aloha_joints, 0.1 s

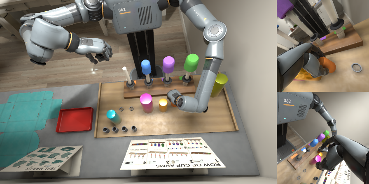R joints 76 83 -53 99 -43 88 120, 436 -160 474, 0 1 -100, -18 98 1, 31, tips 17 14 124, 26 79 125, 6 44 75, -13 41 66. L joints 70 44 -95 58 -56 87 39, 512 161 77, 1 -1 -100, 94 34 1, 35, tips 17 -21 124, 26 -73 125, 6 -72 124, -13 -40 65. Torso joints 697. Base. Camera 848 23 948, -44 -9 -89, 9 99 -14
[1.226, 0.760, -1.654, 1.004, -0.977, 1.526, 0.676, 0.36, 0.017, -0.021, 0.124, 0.026, -0.073, 0.125, 0.006, -0.072, 0.124, -0.013, -0.040, 0.065, 1.330, 1.454, -0.917, 1.730, -0.754, 1.531, 2.088, 0.33, 0.017, 0.014, 0.124, 0.026, 0.079, 0.125, 0.006, 0.044, 0.075, -0.013, 0.041, 0.066, 0.697, 0.000, 0.000, 0.000]

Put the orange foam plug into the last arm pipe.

[1.225, 0.760, -1.654, 1.005, -0.977, 1.525, 0.676, 0.20, 0.020, -0.052, 0.114, 0.024, -0.056, 0.120, 0.006, -0.058, 0.119, -0.013, -0.040, 0.062, 1.330, 1.454, -0.917, 1.730, -0.754, 1.531, 2.088, 0.32, 0.017, 0.013, 0.124, 0.027, 0.079, 0.125, 0.006, 0.043, 0.075, -0.013, 0.041, 0.066, 0.697, 0.000, 0.000, 0.000]
